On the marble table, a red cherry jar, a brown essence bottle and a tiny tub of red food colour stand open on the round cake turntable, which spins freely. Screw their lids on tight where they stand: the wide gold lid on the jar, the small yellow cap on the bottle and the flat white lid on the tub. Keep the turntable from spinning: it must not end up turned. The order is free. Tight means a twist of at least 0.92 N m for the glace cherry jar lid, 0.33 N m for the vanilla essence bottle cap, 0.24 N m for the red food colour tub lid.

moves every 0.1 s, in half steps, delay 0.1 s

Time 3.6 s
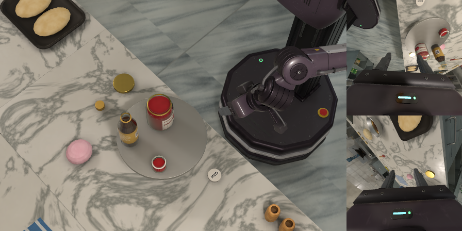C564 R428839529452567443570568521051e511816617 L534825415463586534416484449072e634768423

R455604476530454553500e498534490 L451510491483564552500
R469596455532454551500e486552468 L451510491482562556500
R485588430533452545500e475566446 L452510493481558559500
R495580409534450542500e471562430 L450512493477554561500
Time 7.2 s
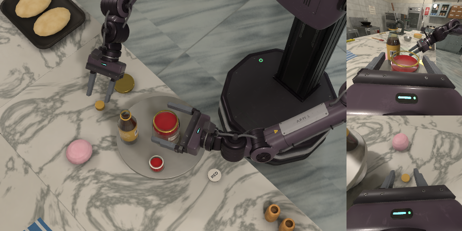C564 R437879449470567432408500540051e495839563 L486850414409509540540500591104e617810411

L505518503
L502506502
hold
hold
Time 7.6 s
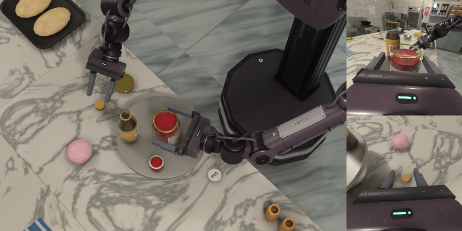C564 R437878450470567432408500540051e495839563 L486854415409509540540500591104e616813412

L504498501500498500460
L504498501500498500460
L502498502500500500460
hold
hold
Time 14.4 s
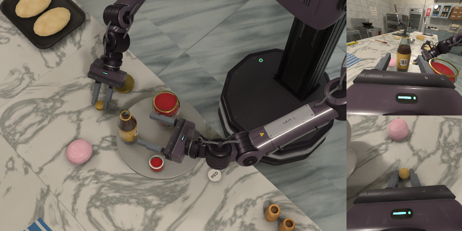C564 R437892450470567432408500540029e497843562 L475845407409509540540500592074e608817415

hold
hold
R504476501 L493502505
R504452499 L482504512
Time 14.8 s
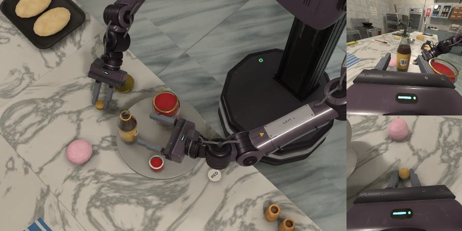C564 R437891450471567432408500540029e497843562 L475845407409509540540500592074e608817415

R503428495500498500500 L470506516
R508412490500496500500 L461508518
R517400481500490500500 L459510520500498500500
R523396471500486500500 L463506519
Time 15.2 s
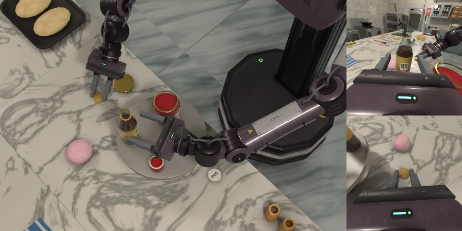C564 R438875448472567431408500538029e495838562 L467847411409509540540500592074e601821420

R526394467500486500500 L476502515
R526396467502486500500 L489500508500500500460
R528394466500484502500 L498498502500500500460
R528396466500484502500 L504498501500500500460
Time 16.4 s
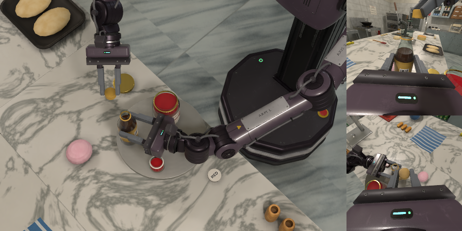C564 R454822422500568426400501501029e504795525 L461848413409509539539500592053e593824425

R515488491498494502500e530488466 L505498505
R516490489498492502500e507498493
R520500488500492500500e491502508
R521506490500492498500e500506498
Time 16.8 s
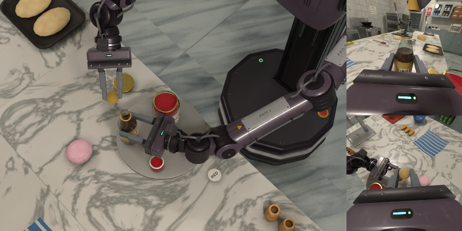C564 R456819418502567426400499496029e512790518 L462848413409509539539499592053e594823425

R523506483500490498500e515510481
R532512465500482500500 L504498501500496500500
R539520458498478500500 L504500497500494500500
R534520467498482500500 L505500495500494500500
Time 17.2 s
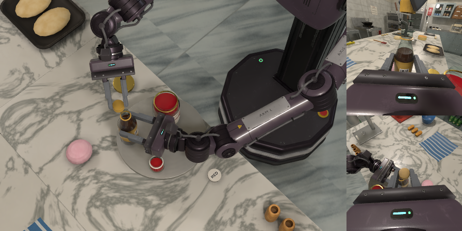C564 R460821413510567427401500486029e514791515 L461848413408509538538500592053e594823425

R521514484500490500500 L506500497498494500500
R512506498 L504500499498494500500
L504500499500494500500
R505498507498500500500
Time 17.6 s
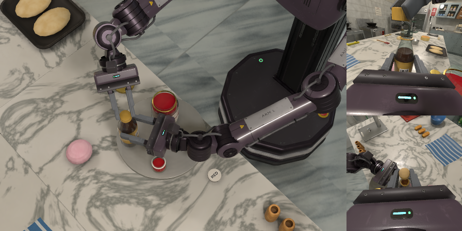C564 R464824407517567428403500477029e516796511 L462848412406509533534500594053e596822423

hold
hold
R506500509
hold
R506502509
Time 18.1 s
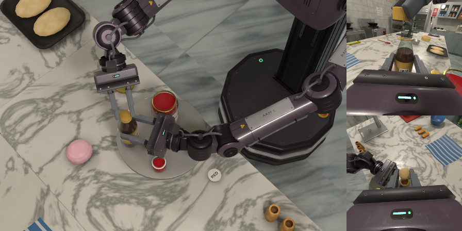C564 R464824407517567428403500477029e516796512 L462848411406509533533500595053e597822423

R505506513e488496512
R505508517e482490522
R504506520e480492522
R505508517e487498515
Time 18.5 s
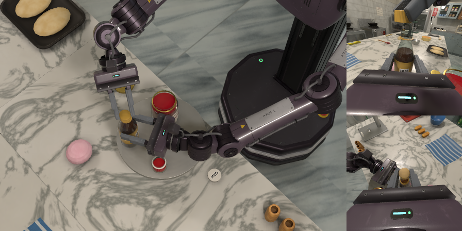C564 R464825408517567428403500477029e514794515 L462848411406508532533500595053e597822423

R505504513e493502505
R506504509e498506498
Re503508493
hold
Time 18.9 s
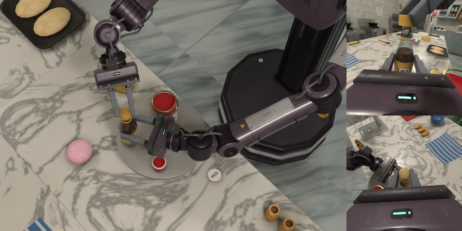C564 R464826409517567428403500477029e511792519 L462848411406509533533500595053e597822423

hold
hold
hold
R505500507
R506502509
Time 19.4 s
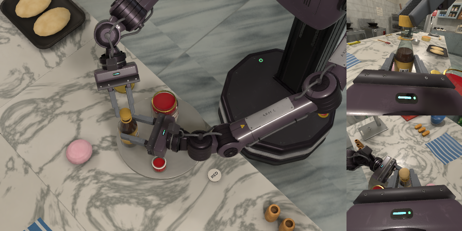C564 R464827409517567428403500477029e511792519 L462848411406508533533500595053e596822423

hold
R505500507
hold
hold
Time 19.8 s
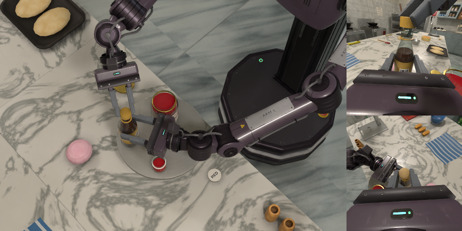C564 R464827410517567428403500477029e510791520 L462848411406509533533500595053e596822423

R503504507
R501508508
R501512506
R503512506
R505512505
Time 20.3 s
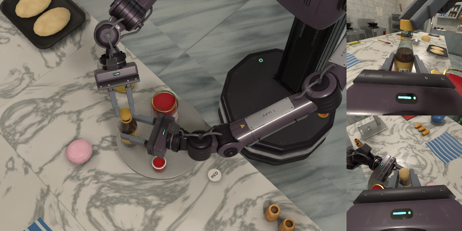C564 R464828410517567428403500477029e509792520 L462848411406509533533500595053e596822423

R503510506
R505508505
R503504506
R503506506
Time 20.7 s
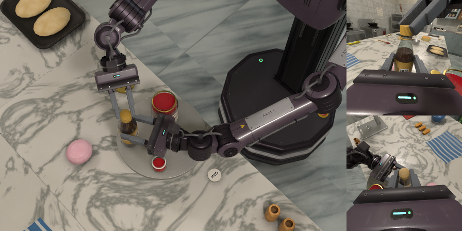C564 R464830410517567428403500477029e509792521 L462848411406508533533500595053e596822423

hold
hold
R503506504500512500500
R503506504500528500500
R501506506502540500500
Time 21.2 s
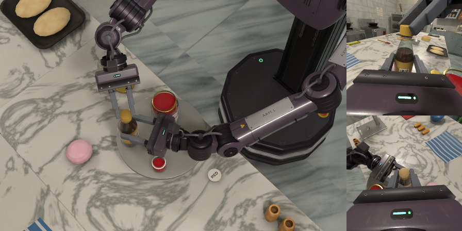C564 R464830410515567427402500480029e507792523 L462848411406508533533500595053e596822423

R501506506502546500500
R501504504502548500500
R501504504502550500500
R501502504500550500500
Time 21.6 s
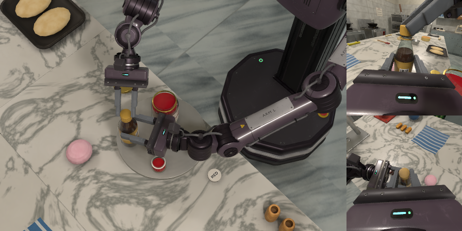C564 R464830411490567426401500514029e502790532 L462848412406508533533500594053e596822423

R501502504500550500500 L502500500
R501502504502550500500
R501502504502550500500
R501502504500550500500
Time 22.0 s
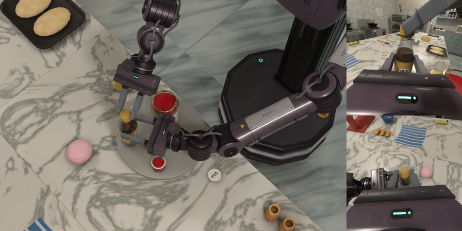C564 R463830411463567435413500550029e504788529 L462848412406508533533500594053e596822423

R501502506500550500500
R503500506502542500500
R503500504502532500515
R503500506500518500500
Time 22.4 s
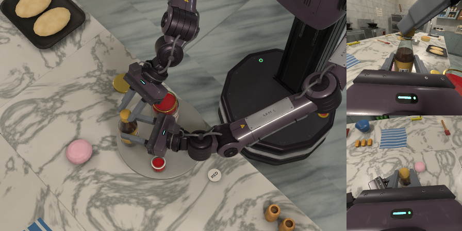C564 R463830411443567452436500577029e513787518 L462848412406508533533500594053e596822423

R503500506500508500500
hold
hold
hold
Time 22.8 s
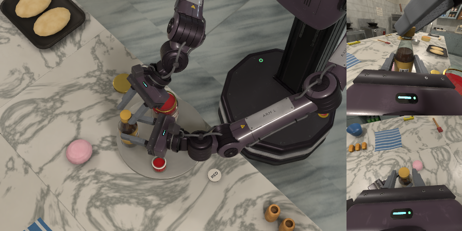C564 R463831411439567458443500582044e517788514 L462848411406508533533500594053e596822423

R501498504500496500500
R501500504500480500500
R501500504500462500500
R499498504500444500500e449500563
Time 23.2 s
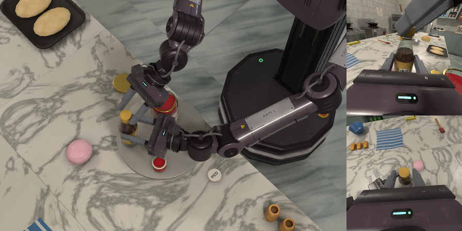C564 R464831411442567454437500578044e514788517 L462848411406508533533500595053e596822423

R501498504500432500500
R503498504500426498500
R504498501500424498500
R504498499498424500500
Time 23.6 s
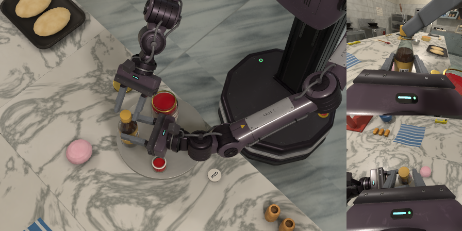C564 R463831411470568433409500540044e504788531 L462848411406508533533500594053e596822423

R504500501498428500500
R504500501500438498500
R506498501500452498460
R509496502498474500460
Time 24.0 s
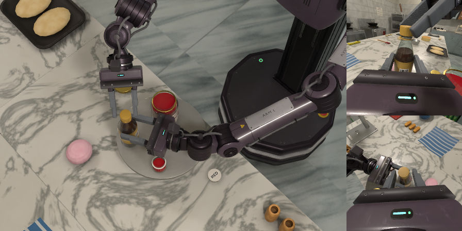C564 R463831411505567426400500494044e506791525 L462848411406508533533500595053e596822423

R507496507498492500460
R504498509500500500460
hold
hold
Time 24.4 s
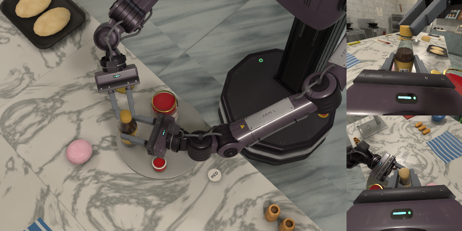C564 R464831410517567428403500477030e509793519 L462848411406508533533500594053e596822423

R503500506500502500500
R503500506500514500500
R503500506500526500500
R503502506500538500500
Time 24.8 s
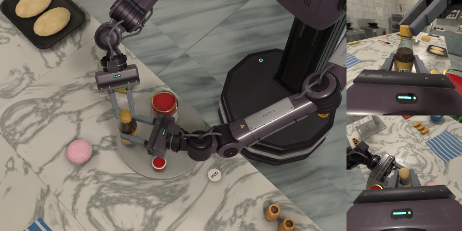C564 R464831410514567427402500481029e508792521 L462848411406508533533500594053e596822423

R501500506500546500500
R501500506500548500500
R501500506500548500500
R503500504500550500500
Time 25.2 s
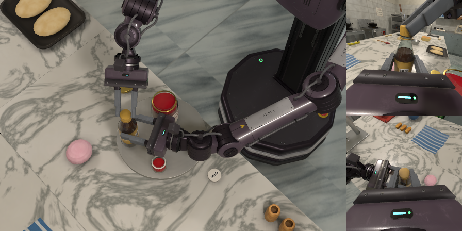C564 R464831410493567426400500509029e502791532 L462848412406508533533500594053e596822423

R503500504500550500500 L504500499500498498500
R503500504502548500500e526488465
R501500504502548500500
R501500504500550500500 L502500500
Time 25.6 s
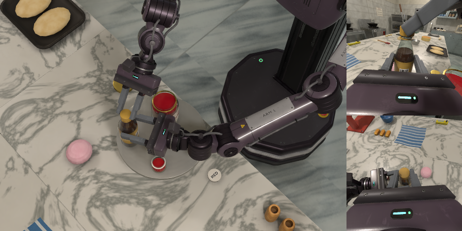C564 R463831411466567434411500546029e504789529 L462848412406508533533500594053e597822422

R501500504500550500500
R501500504500542500500
R503500504500530500515
R501500506500516500500
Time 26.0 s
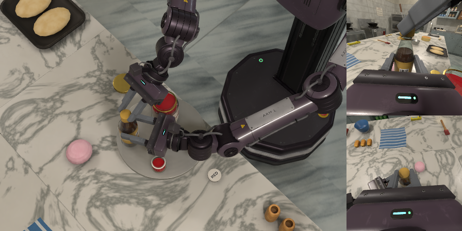C564 R463831411444567451434500575029e513789518 L462848412406508533533500595053e597822423

hold
R501498504
R501498504500498500500
R502498502500482500500
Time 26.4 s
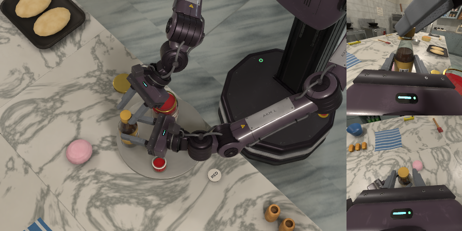C564 R463831411439567457442500582044e515789515 L462848411406509532532500595053e597822423

R502498502500462500500
R501498504500444498500
R503500504500430498500
R503500504500424500500
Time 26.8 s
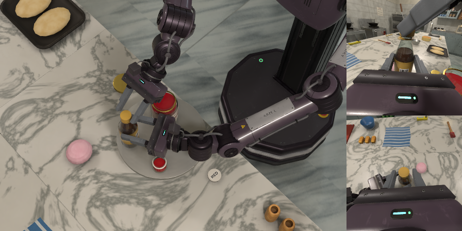C564 R463831411452567443423500564044e507789524 L462848411406508532532500595053e597822423

R504498501500424500500
R504498499500424500500
R504500499498428498500
R504500501498438498500
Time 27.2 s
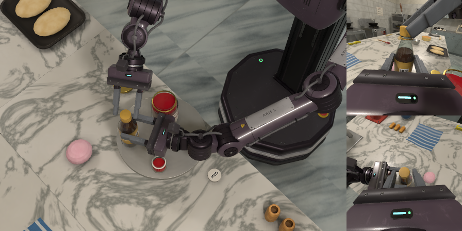C564 R464831411485568428402500520044e502791531 L462848411406509532532500595053e597822423

R507498503498452500460
R509494502498474500460
R509496504500492500460
R505498507500500500460
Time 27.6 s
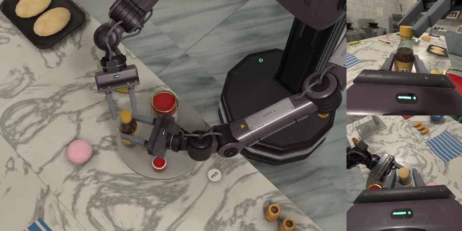C564 R464831410517567428403500477043e510794518 L462848411406508532532500595053e597822423

R503500507500500500470
R503500507
hold
R505500507500502500500
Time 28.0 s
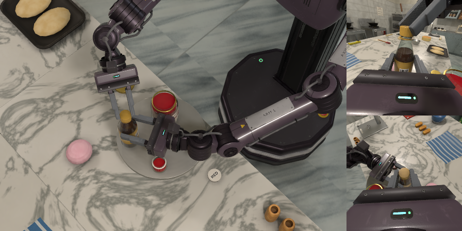C564 R464831410518567428403500476029e511794517 L462848411406509532532500595053e597822423

hold
hold
R503502506500514500500
R503502506500528500500
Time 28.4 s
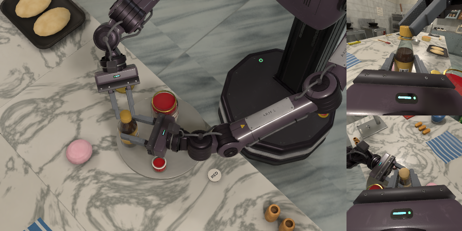C564 R464831410517567428403500477029e510794518 L462848411406509532532500595053e597822423

R503504507500538500500
R501502508500544500500
R501502506502548500500
R501500504500550498500
